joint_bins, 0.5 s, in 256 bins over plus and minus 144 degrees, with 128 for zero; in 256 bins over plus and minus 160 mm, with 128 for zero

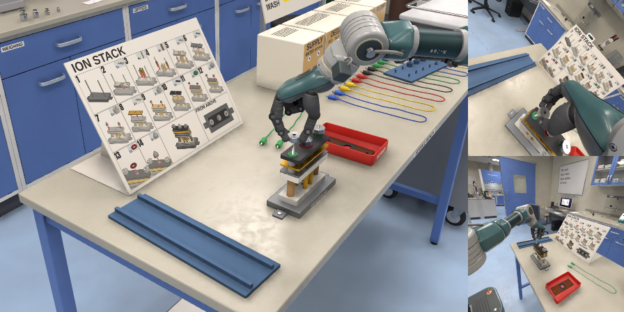R joints 125 91 -118 124 -104 63 -150, 457 -323 169, 1 0 -100, 99 12 1, 17, tips 15 29 124, 24 60 126, 6 63 125, -10 43 56, -22 42 51. Torso joints 676. Base. Camera 167 528 636, 38 -78 -50, -90 -44 0

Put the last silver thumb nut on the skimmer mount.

127 128 128 129 127 127 129 6 128 128 128 128 128 128 128 128 128 128 128 128 128 128 128 128 128 128 128
